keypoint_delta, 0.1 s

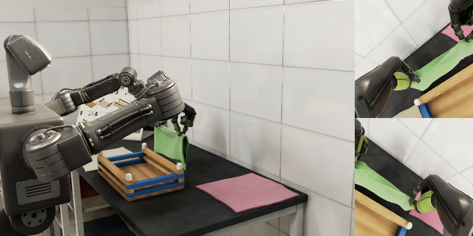R 4 363 1424, -5 100 5, 85 1 53, 0, tips 15 38 123, 17 55 125, 7 45 63, -10 43 56, -22 42 51. L -94 366 1573, 1 100 -7, -92 -2 -39, 0, tips 12 -55 120, 22 -43 123, 6 -71 124, -10 -43 56, -22 -42 51. Base. Camera 549, -1 21 98, 100 3 0

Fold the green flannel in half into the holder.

R499515498499500501499500501t503520492i503481492m500500500r500500500l500500500 L499514498499501500499501500t508476485i495513493m500513496r500500500l500500500 B500500500
